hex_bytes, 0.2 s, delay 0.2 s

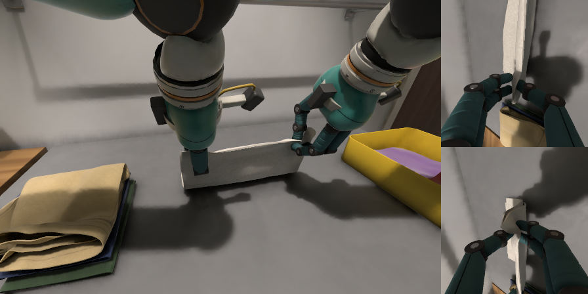R 150 162 307, -13 85 52, 20 53 -82, 1, tips 0 -8 144, 12 10 146, -12 10 145. L -40 164 263, -8 84 53, 21 54 -82, 3, tips 0 9 144, 12 -11 146, -12 -10 146. Base. Head -14 30. Camera 1059, 0 50 87, 100 0 0

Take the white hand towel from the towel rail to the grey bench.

8018F785680E8017FFFFF8008008008008008008008008007FC8F6850800800800FFF800800800800800800800800800800800800800800
